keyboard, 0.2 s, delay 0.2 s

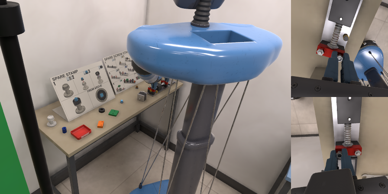R 248 853 1664, 0 100 0, -85 0 52, 12. L 134 857 1526, -1 100 0, 84 1 -54, 12. Base. Camera 1782, 4 53 85, 100 -8 0

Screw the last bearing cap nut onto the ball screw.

R> x12 L> x12
